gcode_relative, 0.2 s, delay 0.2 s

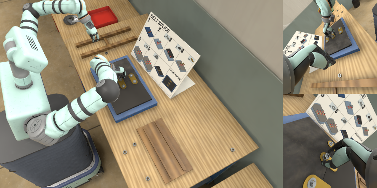R 518 15 913, 0 -1 -100, 100 -6 0, 19, tips 13 17 105, 13 61 106, 6 37 62. L 470 271 1004, -1 1 -100, -42 91 1, 0, tips 11 -40 102, 18 -37 104, 3 -41 105. Base. Camera 290 -717 1887, 25 50 -83, 90 -44 0

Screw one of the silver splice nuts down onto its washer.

T1 G91 G1 X-0.1 Y-0.9 Z-0.3 A0.0 B0.2 C23.6 S19.3
